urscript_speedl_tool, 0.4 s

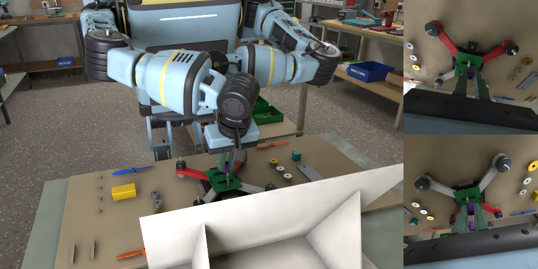R 41 415 656, -10 94 33, -96 0 -28, 15. L 30 413 741, 7 97 -25, 96 0 27, 15. Base. Camera 525, -2 45 89, 100 4 0

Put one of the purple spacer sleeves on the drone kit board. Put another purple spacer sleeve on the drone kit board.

speedl(in_tool([-0.044, 0.212, 0.015, 0.00, 0.00, 0.00]), a=5) # right
rq_move(238) # right
speedl(in_tool([-0.039, 0.208, 0.018, 0.00, 0.00, 0.00]), a=5) # left
rq_move(240) # left
set_base([0.000, 0.000, 0.000])
